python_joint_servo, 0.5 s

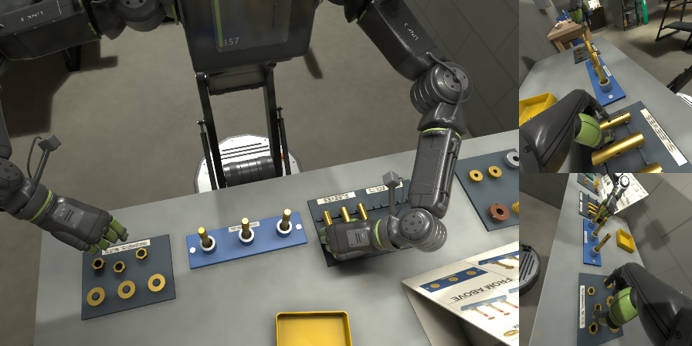R joints 52 84 -55 100 114 -62 -52, 416 -376 123, 0 0 -100, 50 87 0, 34, tips 15 13 124, 15 80 126, 6 43 74, -10 40 66, -21 39 60. L joints 72 26 -84 59 119 -78 -60, 492 101 33, -34 0 -94, 1 100 0, 10, tips 15 -29 125, 15 -65 126, 6 -43 74, -10 -40 66, -22 -39 60. Torso joints 441. Base. Camera 693 -129 786, -46 12 -88, 23 97 1
right.servo_j([0.900, 1.459, -0.966, 1.750, 1.989, -1.083, -0.912])
right.gripper.move(0.034)
right.move_thumb(0.015, 0.013, 0.124)
right.move_index(0.015, 0.080, 0.126)
right.move_middle(0.006, 0.043, 0.074)
right.move_ring(-0.010, 0.040, 0.066)
right.move_little(-0.021, 0.039, 0.060)
left.servo_j([1.249, 0.462, -1.459, 1.022, 2.079, -1.356, -1.055])
left.gripper.move(0.010)
left.move_thumb(0.015, -0.029, 0.125)
left.move_index(0.015, -0.065, 0.126)
left.move_middle(0.006, -0.043, 0.074)
left.move_ring(-0.010, -0.040, 0.066)
left.move_little(-0.022, -0.039, 0.060)
torso.move(0.441)
base.move(0.000, 0.000, 0.000)

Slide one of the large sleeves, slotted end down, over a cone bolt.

right.move_index(0.015, 0.081, 0.125)
left.gripper.move(0.000)
left.move_thumb(0.016, -0.039, 0.122)
left.move_index(0.016, -0.055, 0.124)
left.move_middle(0.006, -0.044, 0.072)
left.move_ring(-0.010, -0.040, 0.064)
left.move_little(-0.021, -0.039, 0.058)
